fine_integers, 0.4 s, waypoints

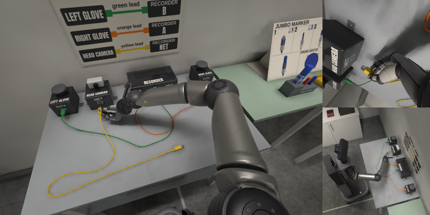R 601 15 56, 52 85 -9, -4 -7 -100, 10, tips 12 27 105, 20 50 105, 5 49 105, -8 36 46. Base. Head -26 50. Camera 121 -36 570, 58 -29 -76, -44 -90 0
60131,1506,5602,-16105,4550,-4238,959,1223,2716,10483,1972,4989,10512,510,4882,10550,-825,3611,4643,0,0,0,-4586,8669

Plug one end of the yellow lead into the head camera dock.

61279,1559,5121,-16092,4466,-4246,0,1173,3832,10175,1907,4585,10389,491,4106,10243,-823,3614,4636,-11,3,0,-4581,8668
